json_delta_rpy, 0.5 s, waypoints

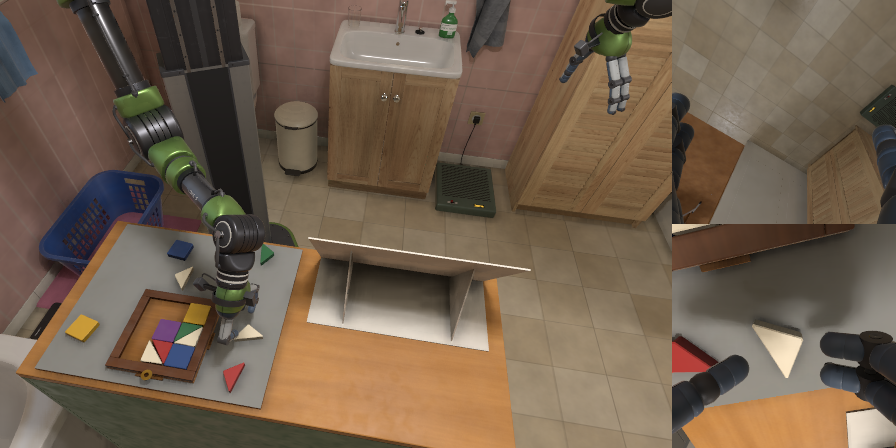R 634 -85 58, 0 1 -100, -81 59 1, 46, tips 0 -32 130, 12 31 131, -12 31 131. L 546 753 415, 10 10 -99, -99 0 -10, 126, tips 0 75 145, 12 -74 147, -12 -74 147. Base. Camera 1108 -77 897, -60 26 -75, 36 93 3

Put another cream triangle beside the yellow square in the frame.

{"right": {"position": {"x": 6.5, "y": 6.0, "z": -9.3}, "rotation": {"roll": -0.2, "pitch": 0.3, "yaw": 22.7}, "thumb": {"thumb_x": 0.0, "thumb_y": 0.1, "thumb_z": 0.1}, "index": {"index_x": 0.0, "index_y": 0.1, "index_z": 0.0}, "middle": {"middle_x": 0.0, "middle_y": 0.2, "middle_z": 0.0}}, "left": {"position": {"x": -0.2, "y": -0.2, "z": -0.1}}, "base": {"forward": 0.1, "left": 0.0, "turn_left": 0.0}}
